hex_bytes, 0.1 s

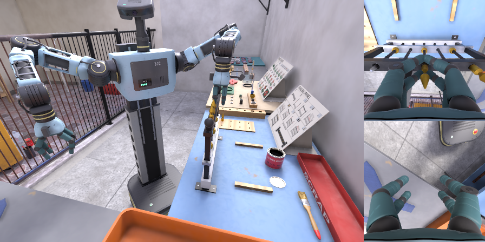R -470 397 531, 0 100 0, 93 -1 37, 59, tips 19 -38 131, 19 37 131, -19 37 131, -19 -37 131. L 155 294 724, -3 100 0, -26 -1 -97, 0, tips 18 5 130, 19 -6 130, -19 -9 130, -19 12 130. Base. Camera 618, -1 47 88, 100 3 0

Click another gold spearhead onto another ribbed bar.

800800800800800800784800800800800800800800800800800800800800800800800800800FFF80087982380077383380077A83380087A833800800800
